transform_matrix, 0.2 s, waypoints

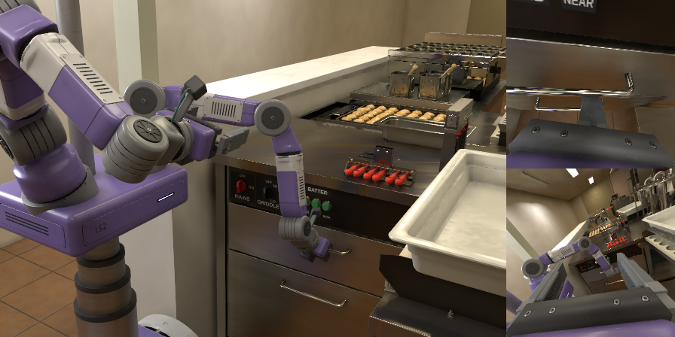R 443 -94 615, -12 99 -7, 96 10 -25, 94. L 423 476 87, 10 72 -68, 99 -14 0, 0. Camera 944 -781 831, -50 80 -33, 85 53 1
right matrix: 0.245 0.962 -0.118 0.443 0.096 0.097 0.991 -0.094 0.965 -0.254 -0.069 0.615; gripper: 0.094
left matrix: 0.093 0.990 0.104 0.423 0.678 -0.140 0.722 0.476 0.729 0.003 -0.684 0.087; gripper: 0.000

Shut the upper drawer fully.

right matrix: 0.245 0.962 -0.118 0.443 0.097 0.097 0.991 -0.093 0.965 -0.254 -0.070 0.615
left matrix: 0.093 0.990 0.104 0.423 0.676 -0.139 0.724 0.483 0.731 0.003 -0.682 0.087
